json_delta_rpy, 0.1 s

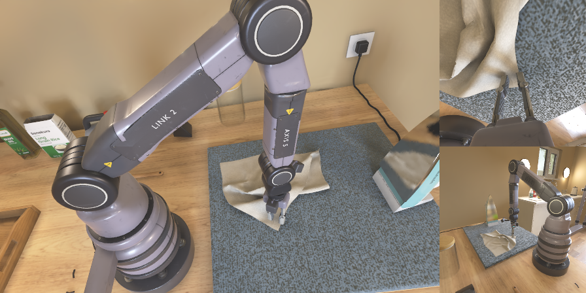R 321 38 42, 1 0 -100, 86 -51 0, 16. Camera 249 -287 651, -6 70 -71, 99 -6 -15

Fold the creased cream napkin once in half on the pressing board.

{"arm": {"position": {"x": -1.4, "y": 0.3, "z": -0.8}, "grip": 0.00}}
